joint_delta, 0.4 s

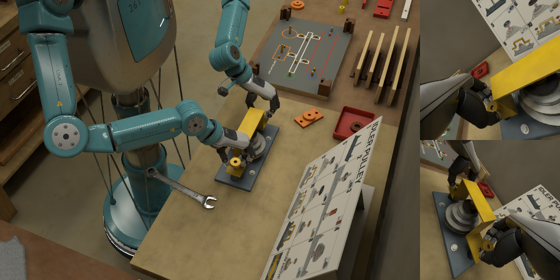R joints 26 41 -50 102 33 -51 19, 442 -178 948, 1 0 -100, 87 49 1, 22, tips 15 29 124, 24 64 125, 6 67 125. L joints 51 11 -89 86 13 -86 100, 446 30 935, 1 1 -100, -95 -30 -1, 22, tips 15 -26 124, 23 -63 125, 6 -64 125. Torso joints 488. Base. Camera 728 -898 1899, -30 60 -74, 92 40 -4

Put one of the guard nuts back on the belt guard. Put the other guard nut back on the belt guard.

R504492497489500498497486t500513496i499494498m500493498 L500500500499499501500485t500487497i499504499m500507498 B500500500
